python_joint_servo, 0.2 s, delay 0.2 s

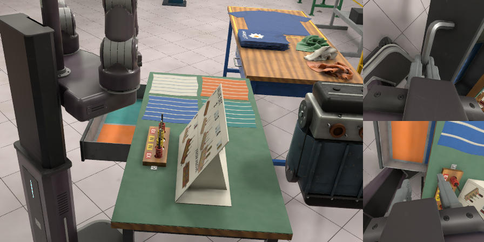R joints -48 21 40 95 1 24 -17, 297 80 1033, 0 1 -100, 90 -43 0, 52. L joints 67 92 20 68 67 35 -90, 277 399 739, 40 -41 -82, 58 -58 58, 12. Torso joints 869. Base. Camera -600 -1136 1732, 61 61 -51, 73 -68 6
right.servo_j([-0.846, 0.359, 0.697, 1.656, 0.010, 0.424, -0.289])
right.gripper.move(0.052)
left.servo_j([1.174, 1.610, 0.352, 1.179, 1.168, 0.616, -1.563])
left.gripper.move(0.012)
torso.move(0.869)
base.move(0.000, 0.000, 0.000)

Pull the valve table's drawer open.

right.servo_j([-0.847, 0.358, 0.698, 1.658, 0.009, 0.422, -0.288])
left.servo_j([1.276, 1.633, 0.307, 1.156, 1.032, 0.635, -1.515])
left.gripper.move(0.000)
